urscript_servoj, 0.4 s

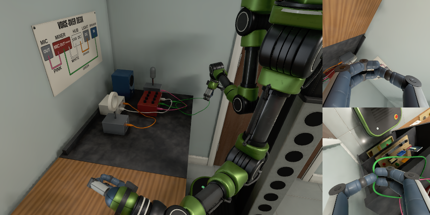R joints 66 -22 127 -11 -90 -131, 202 -431 19, 23 30 -93, 38 85 37, 0, tips 0 -8 130, 12 5 131, -12 5 131. L joints 52 2 100 105 -56 133, 541 449 226, 84 -51 -20, 46 46 75, 0, tips 0 4 129, 12 -2 130, -12 -3 130. Torso joints 598. Base. Camera 318 755 688, 14 -83 -54, -98 -18 2
servoj([1.1547, -0.3763, 2.2158, -0.1909, -1.5663, -2.2840]) # right
rq_move(255) # right
set_thumb([0.000, -0.008, 0.130]) # right
set_index([0.012, 0.005, 0.131]) # right
set_middle([-0.012, 0.005, 0.131]) # right
servoj([0.9096, 0.0271, 1.7488, 1.8403, -0.9749, 2.3160]) # left
rq_move(255) # left
set_thumb([0.000, 0.004, 0.129]) # left
set_index([0.012, -0.002, 0.130]) # left
set_middle([-0.012, -0.003, 0.130]) # left
set_torso([0.598])
set_base([0.000, 0.000, 0.0000])

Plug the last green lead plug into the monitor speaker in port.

servoj([1.1468, -0.3785, 2.2059, -0.2048, -1.5454, -2.2361]) # right
set_thumb([0.000, -0.001, 0.126]) # right
set_index([0.012, 0.001, 0.128]) # right
set_middle([-0.012, 0.000, 0.128]) # right
set_thumb([0.000, 0.003, 0.128]) # left
set_index([0.012, -0.003, 0.130]) # left
set_middle([-0.012, -0.002, 0.129]) # left
set_base([0.000, 0.000, 0.0003])
